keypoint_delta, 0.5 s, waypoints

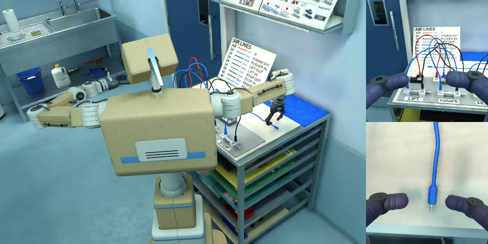R 393 1104 1467, -8 99 12, 83 0 56, 40, tips 0 -29 130, 0 28 131. L -364 779 1551, 77 9 63, 64 0 -77, 40, tips 0 29 130, 0 -28 131. Base. Camera 1157, -6 58 81, 99 10 0

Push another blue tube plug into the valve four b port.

R510532499512500508490500491t500506500i500492500 L500500500t500500501i500500500 B500500500
